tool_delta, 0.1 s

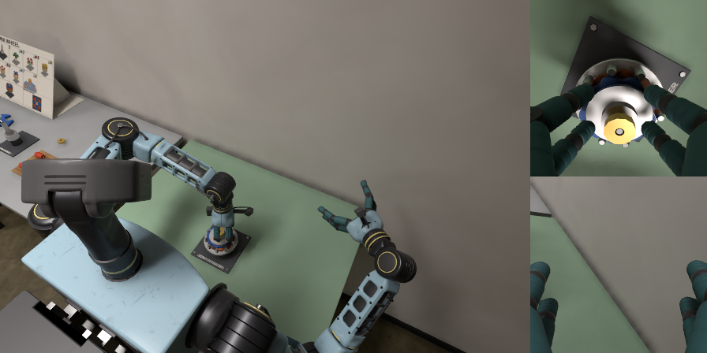R 236 683 524, -30 20 93, 83 -42 35, 112, tips 19 -66 131, 19 66 131, -19 66 131, -19 -66 131. L -104 900 561, 0 100 0, -2 0 -100, 41, tips 18 29 131, 19 -29 131, -19 -30 131, -19 29 131. Base. Camera 997, 2 75 67, 100 -3 0

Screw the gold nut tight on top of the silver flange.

R500500500500500500500t500500500i500500500m500500500r500500500 L496488500501500425501t500500500i500500500m500500500r500500500 B500500500
